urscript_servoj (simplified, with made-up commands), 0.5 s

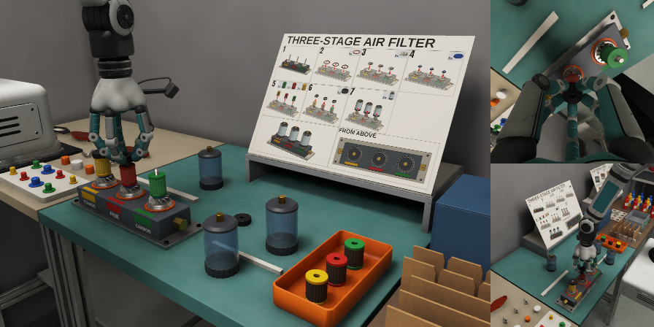R joints -13 17 141 0 22 -163, 382 78 135, 0 0 -100, -100 6 0, 29, tips 0 -22 145, 22 -7 145, 13 19 145, -13 18 146, -21 -7 146. Torso joints 805. Base. Camera -79 -615 391, 72 61 -33, 64 -77 -3
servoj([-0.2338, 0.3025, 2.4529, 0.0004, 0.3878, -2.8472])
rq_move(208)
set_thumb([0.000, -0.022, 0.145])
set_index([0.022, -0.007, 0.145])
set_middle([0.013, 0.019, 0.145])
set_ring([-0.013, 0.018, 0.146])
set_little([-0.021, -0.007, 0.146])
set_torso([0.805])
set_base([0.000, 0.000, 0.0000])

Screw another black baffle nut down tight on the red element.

servoj([-0.2337, 0.3167, 2.4502, -0.0020, 0.3774, -2.8276])
rq_move(231)
set_thumb([0.000, -0.013, 0.141])
set_index([0.007, -0.002, 0.137])
set_middle([0.004, 0.007, 0.137])
set_ring([-0.004, 0.004, 0.138])
set_little([-0.006, -0.002, 0.138])
set_base([0.000, 0.000, -0.0003])
